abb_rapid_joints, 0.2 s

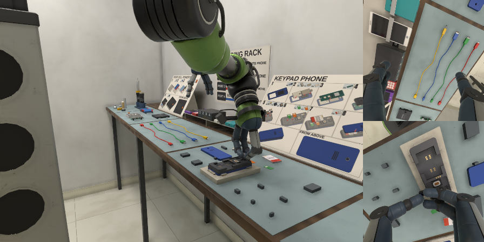R joints -18 -2 81 -26 -109 -41, 379 -174 49, 0 0 -100, 54 84 0, 0, tips 0 -9 130, 12 8 131, -12 6 130. L joints 2 48 27 -1 -115 -2, 638 238 186, 0 0 -100, -100 0 0, 126, tips 0 75 145, 12 -74 147, -12 -74 147. Torso joints 816. Base. Camera -132 -477 280, 66 72 -21, 74 -68 -2
T_ROB_R: MoveAbsJ [-17.5,-2.3,80.6,-25.7,-108.9,-41.5], vmax, fine, tool0;
T_ROB_R: g_MoveTo 0.0;
T_ROB_R: Set_thumb [0.0,-9.2,130.5];
T_ROB_R: Set_index [11.5,8.3,131.0];
T_ROB_R: Set_middle [-11.5,5.5,129.8];
T_ROB_L: MoveAbsJ [1.6,48.0,27.5,-1.1,-115.5,-1.7], vmax, fine, tool0;
T_ROB_L: g_MoveTo 126.1;
T_ROB_L: Set_thumb [0.0,75.2,145.4];
T_ROB_L: Set_index [11.5,-74.1,146.5];
T_ROB_L: Set_middle [-11.5,-74.1,146.5];
Set_torso [816.0];
Set_base [0.0,0.0,0.0];

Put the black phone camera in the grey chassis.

T_ROB_R: MoveAbsJ [-18.7,0.6,77.1,-24.8,-109.1,-39.7], vmax, fine, tool0;
T_ROB_R: Set_thumb [0.0,-5.3,128.4];
T_ROB_R: Set_index [11.5,4.2,128.9];
T_ROB_R: Set_middle [-11.5,5.3,129.8];
Set_base [-0.2,0.1,0.0];
